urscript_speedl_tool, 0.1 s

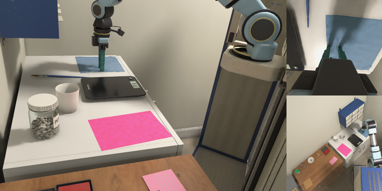R -141 415 1037, 1 100 0, -32 0 95, 25. Camera 428, 5 46 89, 99 -10 0

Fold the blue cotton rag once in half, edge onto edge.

speedl(in_tool([-0.004, 0.018, 0.001, 0.00, 0.00, 0.00]), a=5)
rq_move(199)
